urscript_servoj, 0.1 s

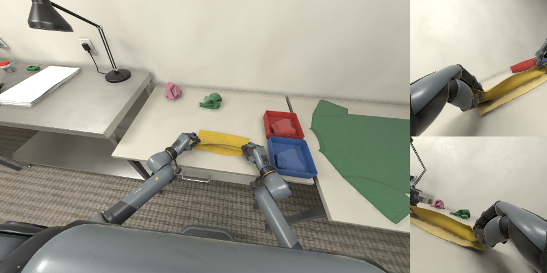R joints -21 19 -21 105 -16 8 45, 511 -147 834, 62 47 -62, 70 1 71, 0, tips 19 48 120, 24 58 124, 6 51 121, -14 43 56. L joints -7 32 -34 104 13 5 26, 535 93 833, 51 -57 -65, -68 20 -71, 0, tips 16 -47 120, 24 -56 125, 6 -57 124, -13 -51 121. Torso joints 668. Base. Head 6 52. Camera 125 8 1416, 61 6 -79, 10 -99 0
servoj([-0.3578, 0.3333, -0.3737, 1.8240, -0.2747, 0.1395, 0.7875]) # right
rq_move(255) # right
set_thumb([0.019, 0.048, 0.120]) # right
set_index([0.024, 0.058, 0.124]) # right
set_middle([0.006, 0.051, 0.121]) # right
set_ring([-0.014, 0.043, 0.056]) # right
servoj([-0.1180, 0.5645, -0.5866, 1.8136, 0.2300, 0.0858, 0.4538]) # left
rq_move(255) # left
set_thumb([0.016, -0.047, 0.120]) # left
set_index([0.024, -0.056, 0.125]) # left
set_middle([0.006, -0.057, 0.124]) # left
set_ring([-0.013, -0.051, 0.121]) # left
set_torso([0.668])
set_base([0.000, 0.000, 0.0000])
set_head([0.1041, 0.9077])

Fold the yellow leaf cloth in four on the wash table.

servoj([-0.3653, 0.3312, -0.3738, 1.8203, -0.2747, 0.1494, 0.7824]) # right
set_thumb([0.022, 0.073, 0.106]) # right
set_index([0.023, 0.040, 0.116]) # right
set_middle([0.006, 0.041, 0.115]) # right
set_ring([-0.013, 0.043, 0.056]) # right
servoj([-0.1283, 0.5630, -0.5885, 1.8136, 0.2273, 0.0936, 0.4495]) # left
set_thumb([0.021, -0.072, 0.106]) # left
set_index([0.022, -0.036, 0.115]) # left
set_middle([0.006, -0.046, 0.120]) # left
set_head([0.1022, 0.9072])
